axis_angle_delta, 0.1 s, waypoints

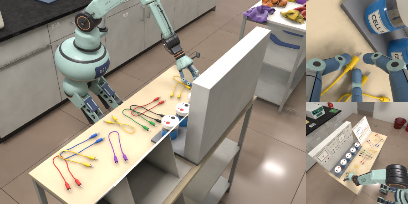R 621 38 25, 69 -17 -71, 10 -94 32, 25, tips 0 -21 147, 18 10 147, -17 10 147. Base. Camera 1089 -1335 984, -37 70 -61, 88 48 2

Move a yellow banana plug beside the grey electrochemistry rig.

position: 0.0 0.0 -0.3; gripper: 2.4; thumb: 0.0 0.1 0.0; index: 0.0 0.0 0.0; middle: 0.0 0.0 0.0
